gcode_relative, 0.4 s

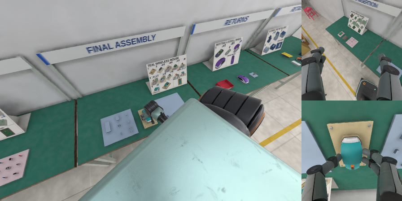R 378 -269 65, 23 -8 -97, 34 94 1, 47, tips 0 -32 145, 12 32 146, -12 31 146. L 305 377 700, 63 38 -68, 39 -91 -13, 126, tips 0 75 145, 12 -74 147, -12 -74 147. Base. Head -42 56. Camera 103 -47 814, 42 -38 -83, -67 -74 0

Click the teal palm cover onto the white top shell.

T1 G91 G1 X0.2 Y0.3 Z-6.1 A0.0 B0.0 C0.0 S32.4
